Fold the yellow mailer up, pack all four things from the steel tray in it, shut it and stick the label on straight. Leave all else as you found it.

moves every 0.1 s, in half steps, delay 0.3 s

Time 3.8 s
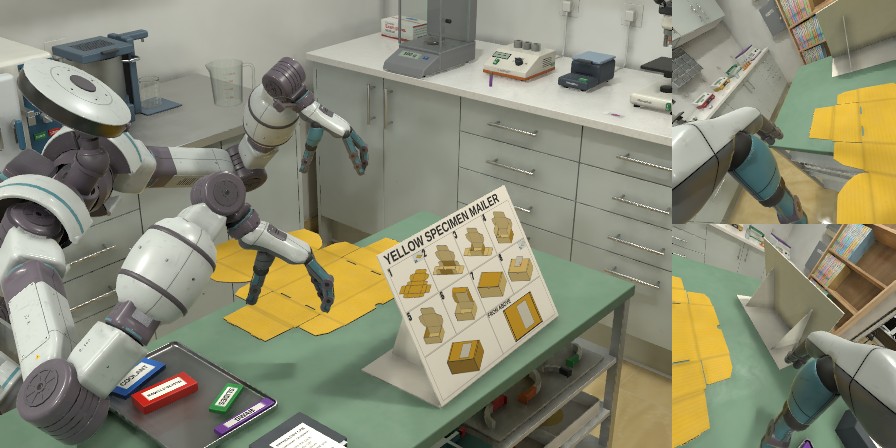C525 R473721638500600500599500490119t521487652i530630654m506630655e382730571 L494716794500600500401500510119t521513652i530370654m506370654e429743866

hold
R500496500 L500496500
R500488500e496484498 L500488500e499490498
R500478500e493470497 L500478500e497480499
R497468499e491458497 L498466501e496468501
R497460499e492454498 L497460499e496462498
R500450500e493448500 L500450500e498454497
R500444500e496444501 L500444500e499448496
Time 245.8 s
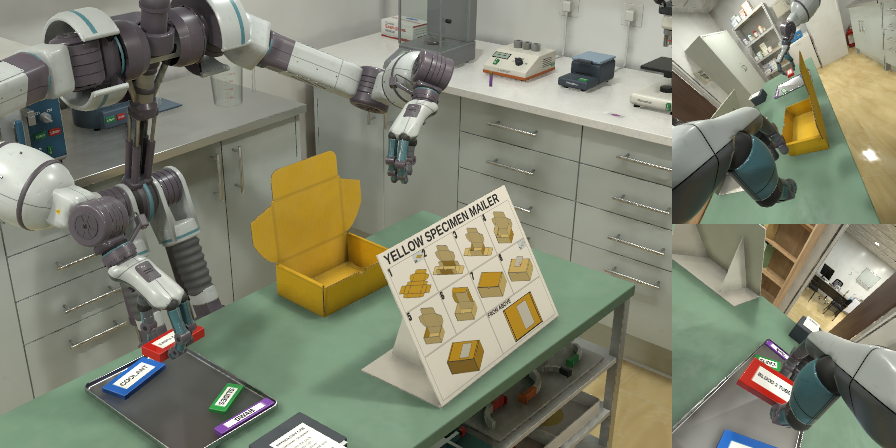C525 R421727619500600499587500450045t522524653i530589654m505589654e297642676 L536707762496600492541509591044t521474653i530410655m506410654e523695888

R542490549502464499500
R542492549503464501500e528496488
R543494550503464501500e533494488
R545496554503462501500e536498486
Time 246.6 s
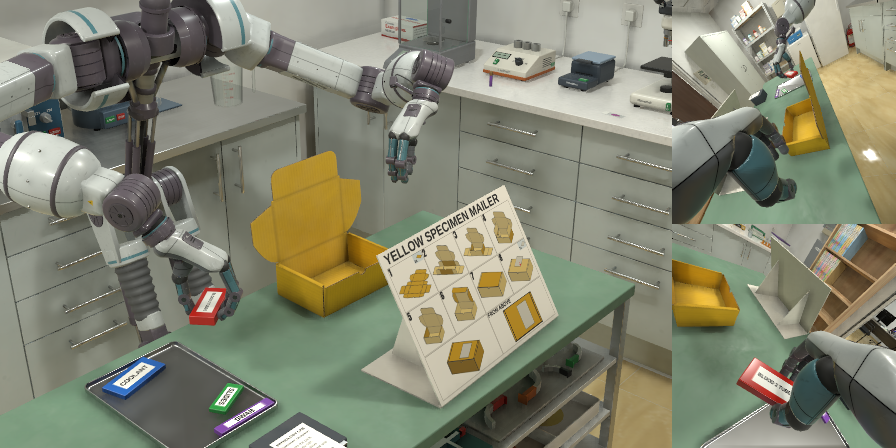C525 R437724639499600501600501496045t522524653i530589654m505589654e307642671 L536708762496600493541508591044t521474653i530410655m506410654e523696888

R552500564503462501500e558506486
R554500563503462501500e559508484
R557496563503464501500e560508486
R555496564503466501500e563508489
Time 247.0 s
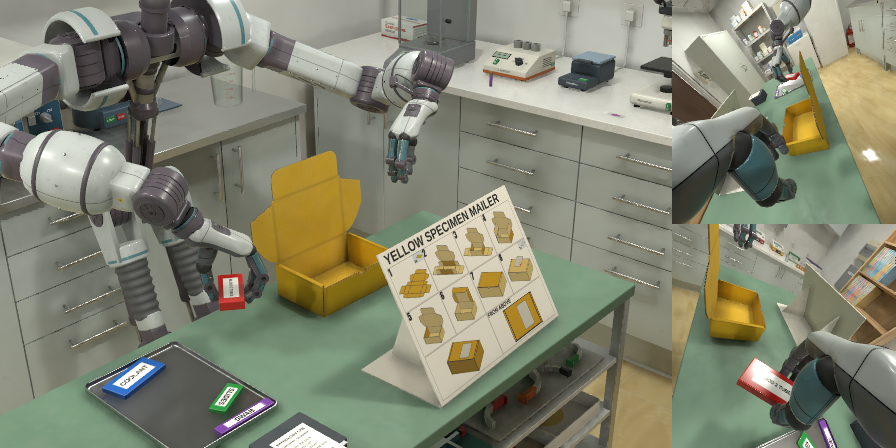C525 R448722651499600501597501523045t522524653i530589654m505589654e318642669 L536707762496600493541508591044t521474653i530410655m506410654e523695888

R554498563503468501500e562506492
R553496561502472499500e563504494
R551506562503478501500e560506493
R554500563502482499500e557504496
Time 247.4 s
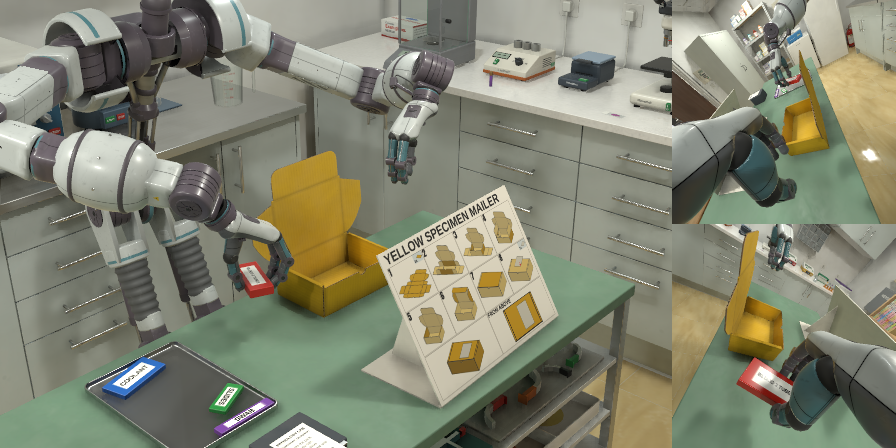C525 R459721664499600502589500546045t522524653i530589654m505589654e330643666 L536706762496600492542509591044t521474653i530410655m506410654e523695888

R556500566500484500500e558502497
R558502569499486498500e562502499
R558508572499488498500e563502501
R558508572499488498500e564502503
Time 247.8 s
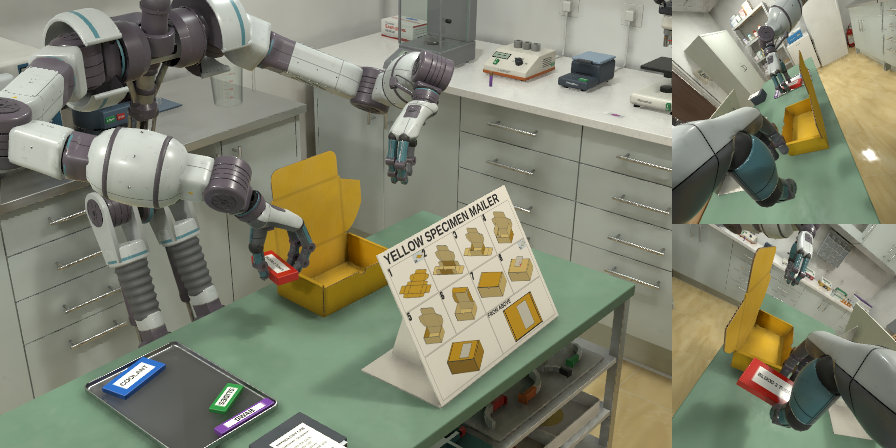C525 R470722677498600503582500558045t522524653i530589654m505589654e342644665 L536707762496600492541508591044t521474653i530410655m506410654e523695888

R557508570500488500500e565504504
R554508567500490500500t500515497m501495499e564506506
R550510560500490500500e559506506
R544510555499490498500e553506508
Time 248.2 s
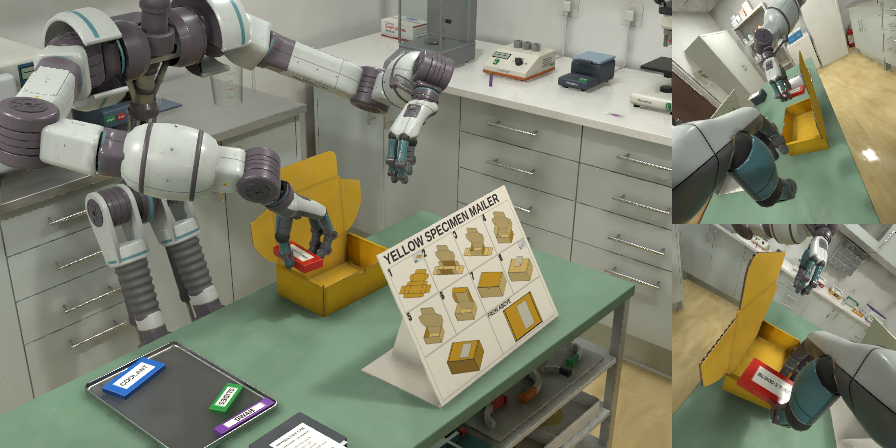C525 R481724691498600502576500565045t522524653i530589654m505589654e356645666 L536707762496600492541508591044t521474653i530410655m506410654e523695888

R538512547501490497500e547508509
R534512540501492497500e542508508
R527520533
R523528531499498498500
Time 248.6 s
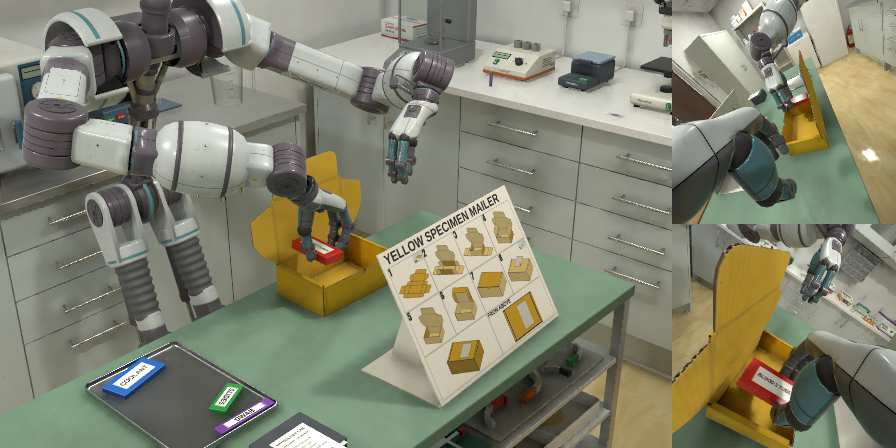C525 R491726702498600501571500570045t521524653i530589654m506589655e367646667 L536707762496600492542509591044t521474653i530410655m506410654e523695888

R520530523
R517532522
R511532517499500498500
R509522511
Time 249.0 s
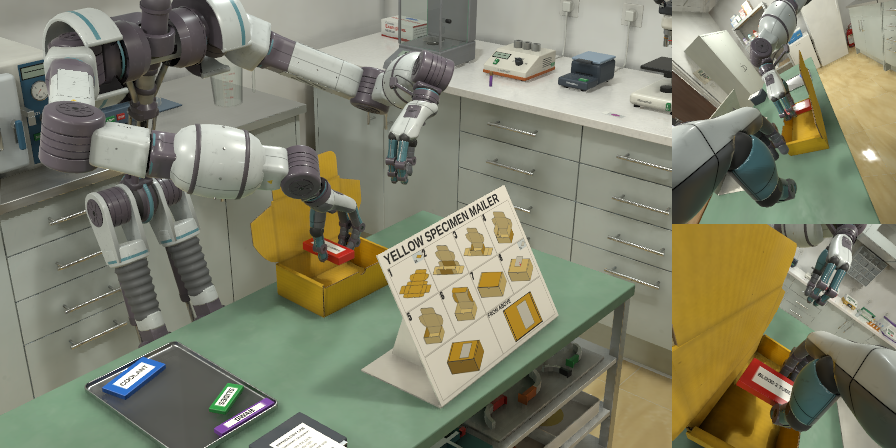C525 R496730709499600501570500572045t521524653i530589654m506589655e373649669 L536707762496600492541509591044t521474653i530410655m506410654e523695888

hold
R501504502
hold
hold
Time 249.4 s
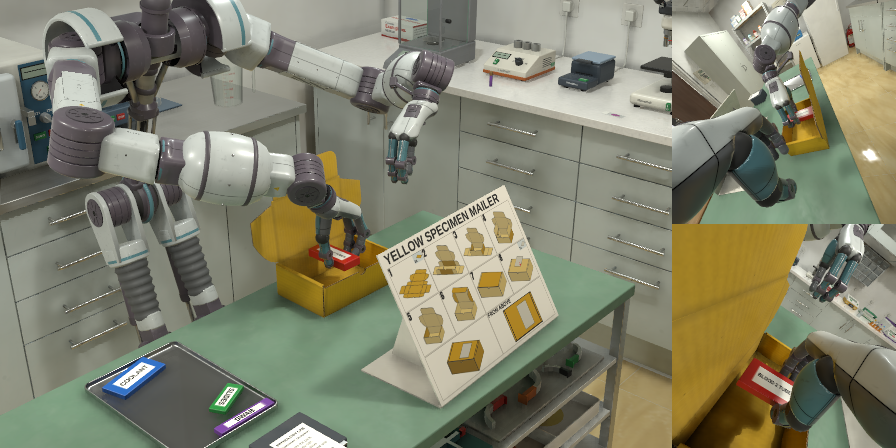C525 R498736711500600500570500572045t521524653i530589654m506589655e376651669 L536707762496600492541509591044t521474653i530410655m506410654e523695888

R500510500
R501522502e506504501
R501538502
R500546500
R497548499
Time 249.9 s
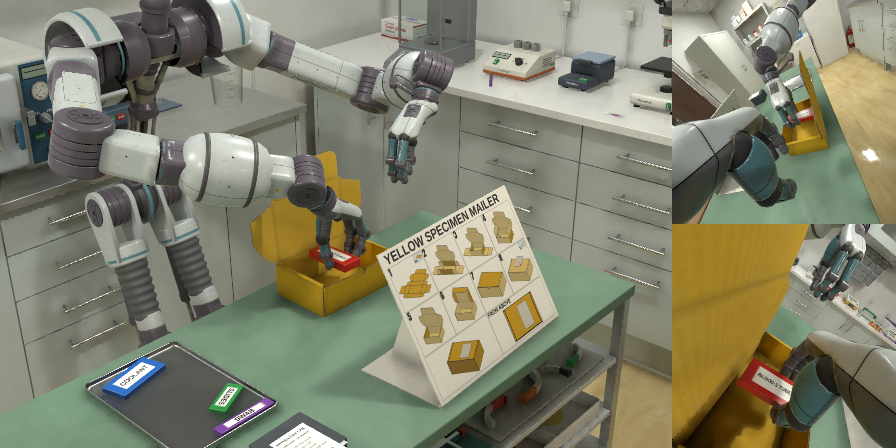C525 R498738711500600500570500572045t521524653i530589654m506589655e376652670 L536707762496600492541509591044t521474653i530410655m506410654e523695888

R499544498
R500536500
R501530502e508510504
R501520502e507502503
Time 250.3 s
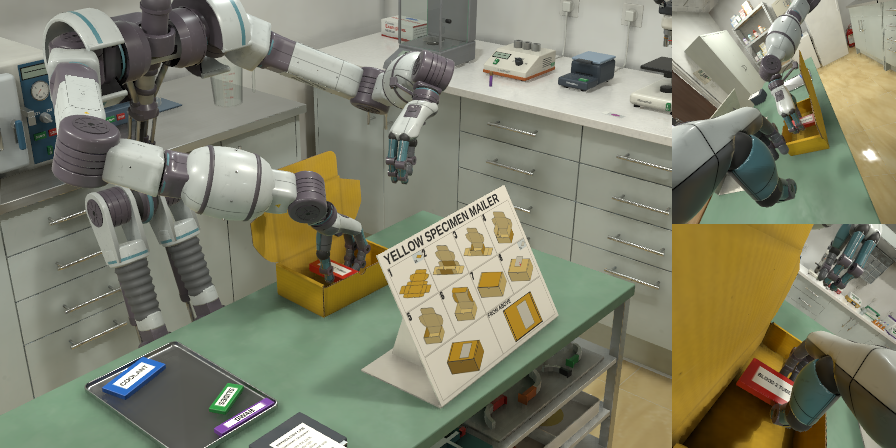C525 R498748711500600500570500572045t521524653i530589654m506589655e377657670 L536707762496600492541509591044t521474653i530410655m506410654e523696888

R502512499t501511498i499494499m500496499e504502502
Rt500504500i500498500m500498500e501504502
R500504500t500499500i500501500m500501500
hold
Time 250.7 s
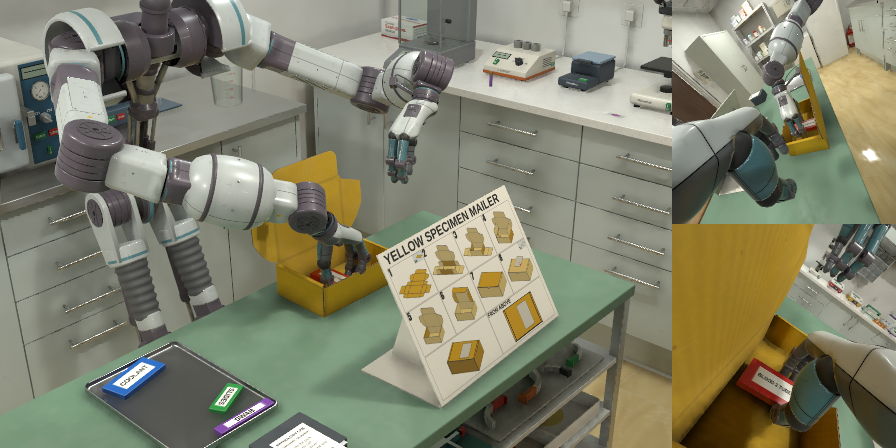C525 R498751711500600500570500572045t521524653i530589654m506589655e378659671 L536707762496600492541509591044t521474653i530410655m506410654e523695888

Ri500501500m500501500
Rt500499500i500501500m500501500
Rt500497500i500503500m500503500
Rt500494500i500507500m500508500
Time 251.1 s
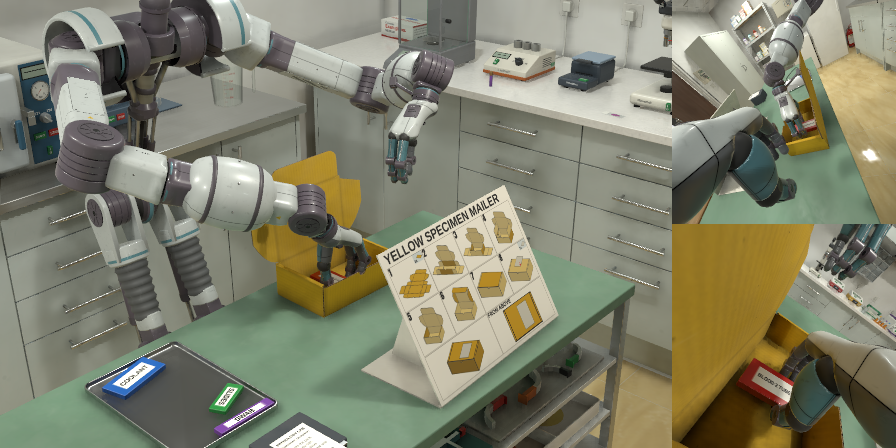C525 R498752711500600500570500572049t521522653i530591655m506591655e379659671 L536707762496600492541509591044t521474653i530410655m506410654e523695888

Rt500493500i500509500m500509500
hold
Rt500498500
hold
hold
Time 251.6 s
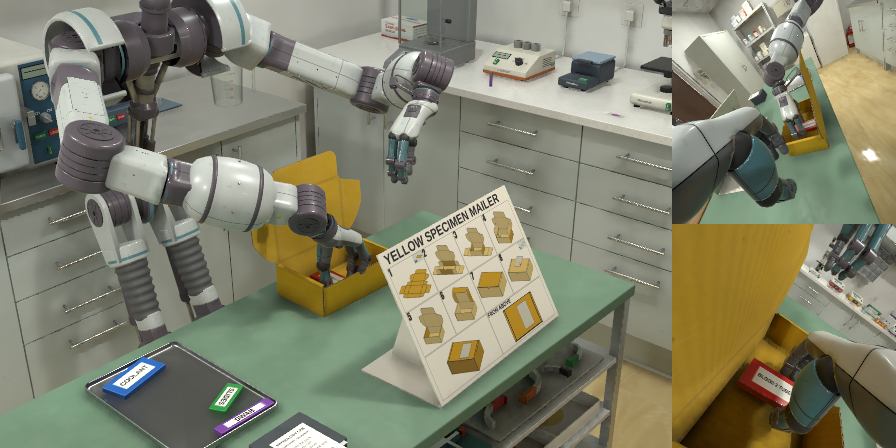C525 R498752711500600500570500572064t521516653i530599655m506600655e379659671 L536707762496600492541509591044t521474653i530410655m506410654e523695888

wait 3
R500486500
R499472498
R501450497
R499440498
R501434497
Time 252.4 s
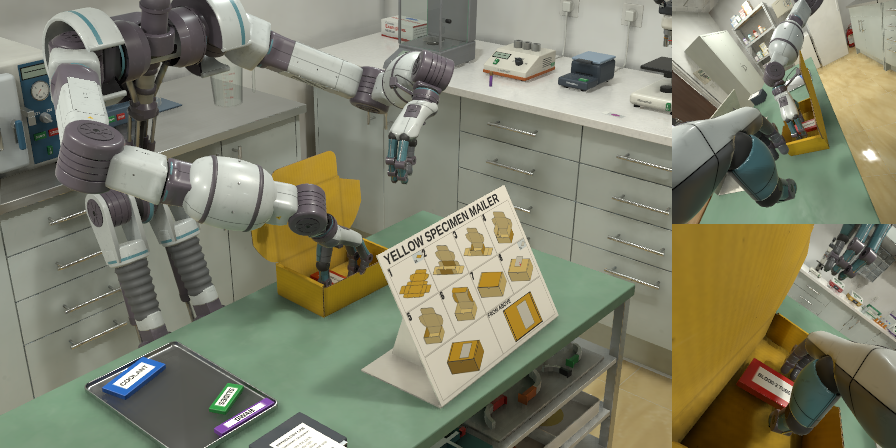C525 R498750711500600500570500572066t521514653i530601655m506601655e378658671 L536707762496600492541509591044t521474653i530410655m506410654e523695888

R497440495e491464494
R492452488
R487460480501502502500
R480466470
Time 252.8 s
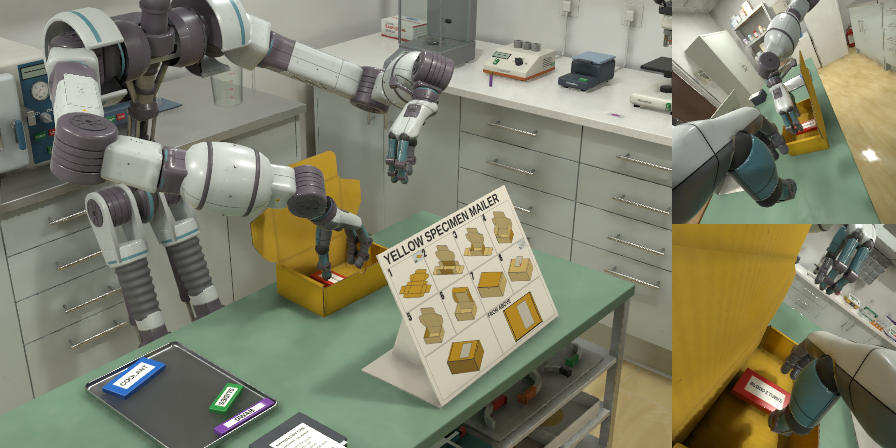C525 R498739711500600500570500572066t521514653i530601655m506601655e376652670 L536707762496600492541509591044t521474653i530410655m506410654e523695888

R471468460501502502500
R464474454501502502500e460486491
R462478453501502502500e458488492
R459482453501506502500e453488491
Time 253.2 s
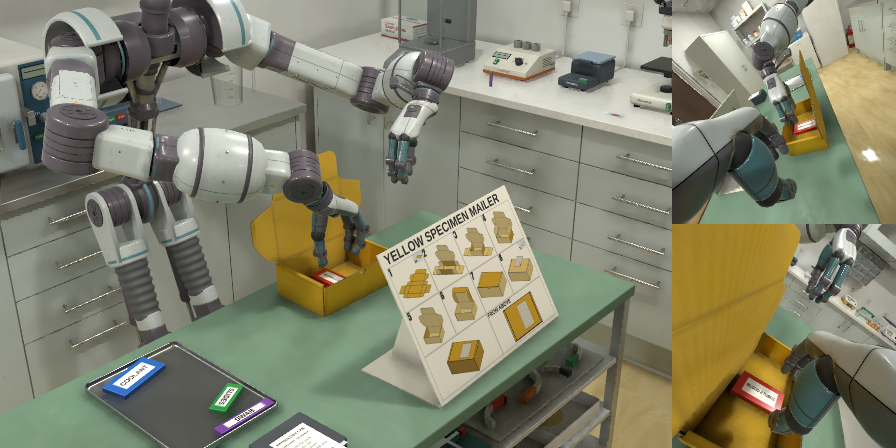C525 R495730706500600500570500571066t521514653i530601655m506601655e370649668 L536707762496600492541509591044t521474653i530410655m506410654e523695888

R453484452501508502500e444490492
R447488446501512502500e438492493
R441484441501512502500e432490495
R437488434501514502500e427492496
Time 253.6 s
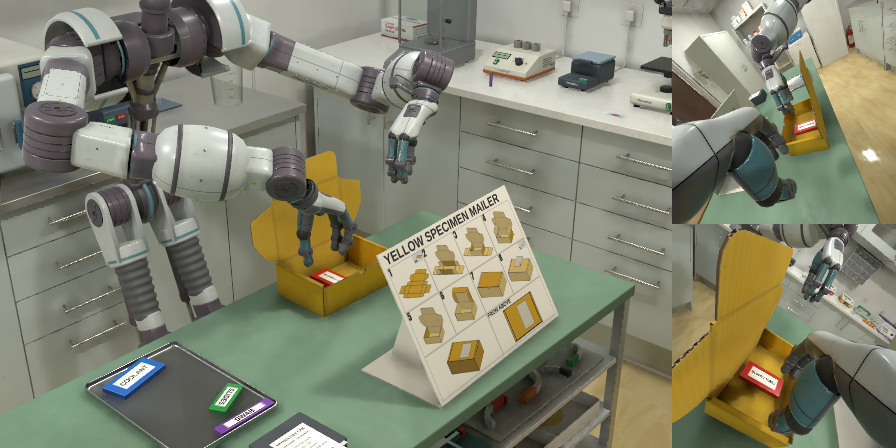C525 R487726697499600501573500569066t521514653i530601655m506601655e360646666 L536707762496600492541509591044t521474653i530410655m506410654e523696888

R433492432501516502500e426494497
R432490430501516502500e422494499
R432490430501516502500e425494502
R432494430501516502500e428496504
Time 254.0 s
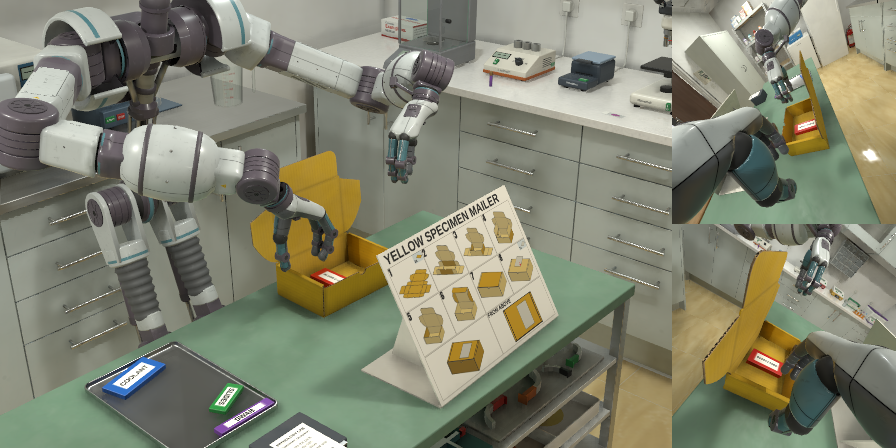C525 R475724684499600502579500562066t521514653i530601655m506601655e346645665 L536707762496600492541509591044t521474653i530410655m506410654e523696888

R432494430501518502500e430496506
R430498431500522500500e427496510
R428504432498528501500e422496513
R427506433497532499500e420494517
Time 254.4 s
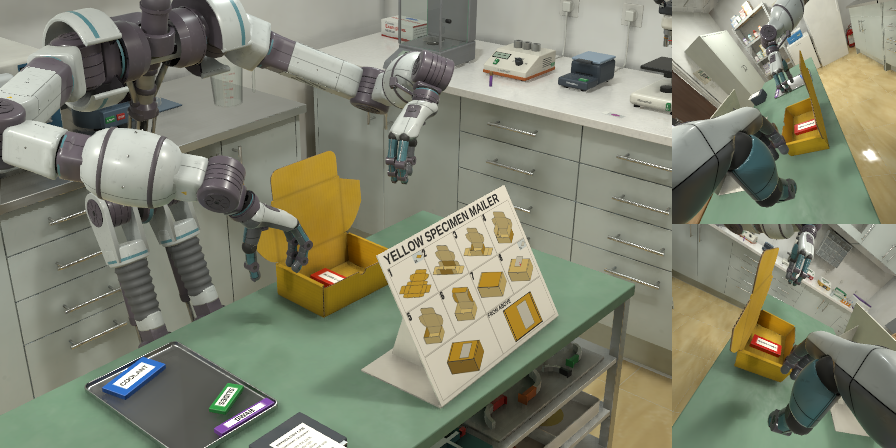C525 R461722670499600503585500552066t521514653i530601655m506601655e331644666 L536707762496600492541509591044t521474653i530410655m506410654e523696888

R421512435498534501500
R419510436498536501500
R417510437498536501500
R418512439497536499500
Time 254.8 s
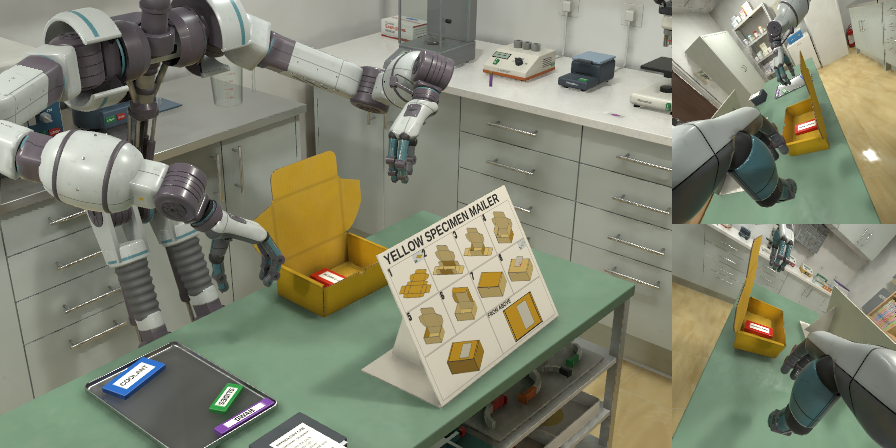C525 R446723657499600502594500534066t521514653i530601655m506601655e315643669 L536707762496600492541509591044t521474653i530410655m506410654e523695888

R418514439497538499500e427496527
R422514444497538499500
R427516448497536499500
R433516451497534499500
